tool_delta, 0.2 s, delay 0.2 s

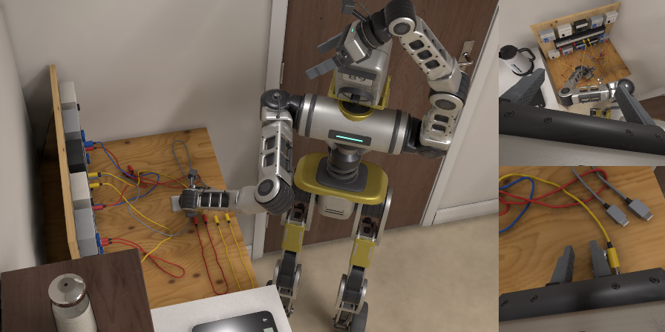R -125 1627 1415, -13 79 60, 98 0 21, 26. L 196 911 1232, -73 67 14, 29 12 95, 110. Base. Camera 1646, 3 71 70, 100 -5 0

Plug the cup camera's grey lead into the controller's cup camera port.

R495500497500500500500 B500500500
